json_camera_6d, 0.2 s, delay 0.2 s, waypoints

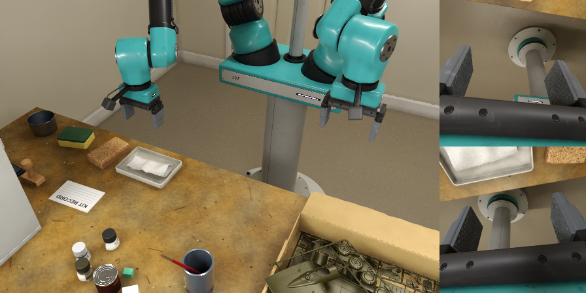R -214 -81 1057, 1 78 62, -89 -28 37, 89. L 278 -46 814, 1 78 63, -87 -30 39, 94. Camera 729, -1 -78 -63
{"right": {"position": [-0.214, -0.081, 1.057], "rotation": [-0.463, 0.555, -0.691, -0.886, -0.283, 0.367], "gripper": 0.089}, "left": {"position": [0.278, -0.046, 0.814], "rotation": [-0.492, 0.554, -0.672, -0.871, -0.301, 0.389], "gripper": 0.094}}

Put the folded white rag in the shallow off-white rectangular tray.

{"right": {"position": [-0.225, -0.170, 1.088], "rotation": [-0.464, 0.552, -0.693, -0.886, -0.282, 0.368], "gripper": 0.094}, "left": {"position": [0.279, -0.046, 0.814], "rotation": [-0.492, 0.553, -0.672, -0.871, -0.300, 0.390], "gripper": 0.094}}
